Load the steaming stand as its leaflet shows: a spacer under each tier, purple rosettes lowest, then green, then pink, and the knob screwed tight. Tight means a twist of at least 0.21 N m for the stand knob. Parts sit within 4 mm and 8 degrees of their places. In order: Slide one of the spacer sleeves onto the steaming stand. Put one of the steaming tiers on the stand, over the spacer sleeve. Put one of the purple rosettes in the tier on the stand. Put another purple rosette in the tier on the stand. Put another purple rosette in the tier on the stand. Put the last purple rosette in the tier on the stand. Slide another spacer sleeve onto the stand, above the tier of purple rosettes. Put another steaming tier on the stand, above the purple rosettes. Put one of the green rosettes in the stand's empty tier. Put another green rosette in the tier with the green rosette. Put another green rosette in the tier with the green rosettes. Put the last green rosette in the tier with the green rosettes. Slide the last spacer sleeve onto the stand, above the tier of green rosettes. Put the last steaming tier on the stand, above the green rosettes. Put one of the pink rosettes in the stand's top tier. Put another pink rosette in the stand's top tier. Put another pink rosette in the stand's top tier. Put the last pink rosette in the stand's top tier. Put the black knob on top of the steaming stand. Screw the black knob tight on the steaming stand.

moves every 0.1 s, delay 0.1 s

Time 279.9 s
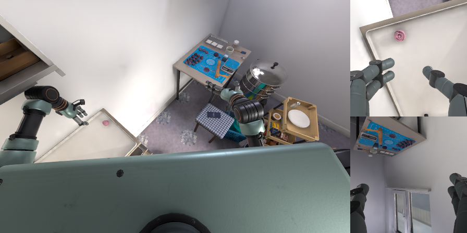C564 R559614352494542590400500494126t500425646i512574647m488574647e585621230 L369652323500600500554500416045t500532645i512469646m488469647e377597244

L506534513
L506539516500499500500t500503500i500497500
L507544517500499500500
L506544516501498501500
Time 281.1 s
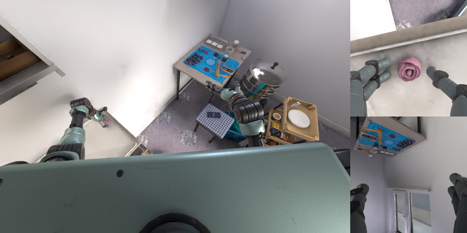C564 R559614352494542590400500494126t500425646i512574647m488574647e585621230 L373695336500600500557500418057t500538645i512463646m488464647e401611266

hold
L500499499
hold
hold
hold
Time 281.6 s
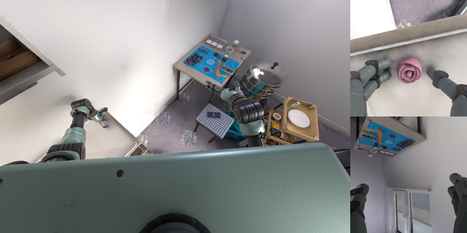C564 R559614352494542590400500494126t500425646i512574647m488574647e585621230 L373695336500600500557500418057t500538645i512463646m488464647e401611266

hold
L501499500
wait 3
Lt500492500i500508500m500508500
Lt500488500i500512500m500512500
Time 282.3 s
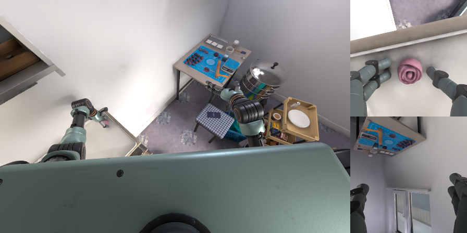C564 R559614352494542590400500494126t500425646i512574647m488574647e585621230 L373695336500600500557500418057t500538645i512464646m488464647e401611266

Lt500488500i500512500m500512500
Lt500499500i500501500m500501500
Lt500495499i500504499m500504499
Lt500491497i500506498m500507498
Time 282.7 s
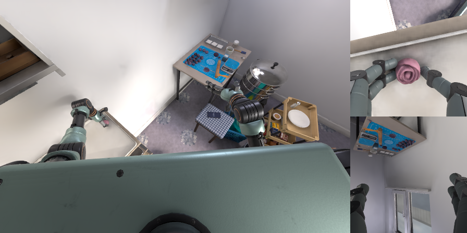C564 R559614352494542590400500494126t500425646i512574647m488574647e585621230 L373695336500600500557500418038t500528645i512473647m488473647e401611266

Lt500488497i500509498m500509498
Lm500508498
L501493499m500509498
L501483499
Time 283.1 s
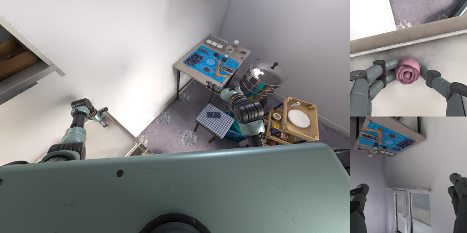C564 R559614352494542590400500494126t500425646i512574647m488574647e585621230 L373695336500600500557500418033t500525645i512475646m488475646e401611266

L503472496
L508465492m500508498
L516464485
L525466478
